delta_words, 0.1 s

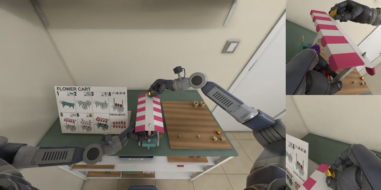R 43 358 413, -71 66 -23, -31 0 95, 4, tips 15 35 123, 16 62 125, 7 45 62, -10 43 56, -22 42 51. L 26 452 229, 96 26 -8, -8 0 -100, 0, tips 19 -34 124, 16 -54 125, 7 -45 63, -10 -43 56, -22 -42 51. Base. Head 0 41. Camera 608, 0 66 75, 100 0 0

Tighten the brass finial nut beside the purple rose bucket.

R right 1 down 2 cw 4 tipright 1 close 4t505527488i505468484m500500500r500500500l500500500 L right 0 tipaway 0 close 1t504483494i503515495m500500500r500500500l501500500 B500500500
